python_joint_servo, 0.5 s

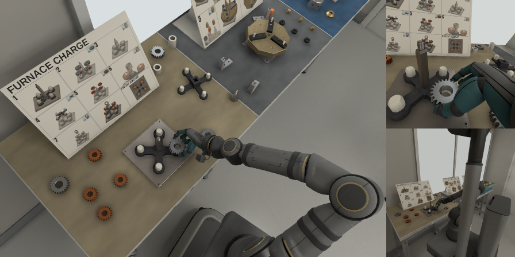R joints 113 46 74 133 22 -2 -29, 431 -172 56, 39 49 -78, 79 -62 1, 34, tips 12 8 104, 13 70 105, 5 38 53. Torso joints 530. Base. Camera 290 110 912, 14 -39 -91, -83 -55 10
arm.servo_j([1.977, 0.797, 1.292, 2.325, 0.376, -0.027, -0.509])
arm.gripper.move(0.034)
arm.move_thumb(0.012, 0.008, 0.104)
arm.move_index(0.013, 0.070, 0.105)
arm.move_middle(0.005, 0.038, 0.053)
torso.move(0.530)
base.move(0.000, 0.000, 0.000)

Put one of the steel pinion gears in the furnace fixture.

arm.servo_j([1.931, 0.884, 1.224, 2.321, 0.332, -0.088, -0.543])
arm.gripper.move(0.019)
arm.move_thumb(0.015, 0.031, 0.101)
arm.move_index(0.015, 0.048, 0.102)
arm.move_middle(0.005, 0.037, 0.053)
